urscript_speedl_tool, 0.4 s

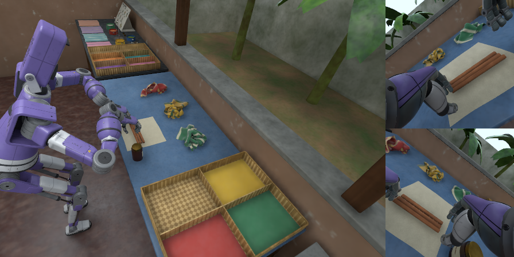R -274 899 957, 3 100 1, 87 -3 49, 40, tips 15 18 124, 21 74 126, 4 73 125, -12 73 122. L -372 968 1120, 3 100 2, -89 3 -46, 30, tips 15 -25 125, 21 -69 126, 4 -69 125, -13 -70 122. Base. Camera 1025, 7 66 75, 99 -11 0

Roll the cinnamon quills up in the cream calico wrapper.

speedl(in_tool([0.014, -0.026, 0.109, 0.00, 0.00, 0.03]), a=5) # right
rq_move(172) # right
set_thumb([0.000, 0.010, 0.000]) # right
set_index([0.000, -0.007, 0.000]) # right
set_middle([0.000, -0.009, 0.000]) # right
set_ring([0.000, -0.010, 0.000]) # right
speedl(in_tool([0.001, 0.006, 0.033, 0.00, 0.00, 0.00]), a=5) # left
rq_move(176) # left
set_thumb([0.000, 0.000, 0.000]) # left
set_index([0.000, 0.000, 0.000]) # left
set_middle([0.000, 0.000, 0.000]) # left
set_ring([0.000, 0.000, 0.000]) # left
set_base([0.000, 0.000, 0.000])
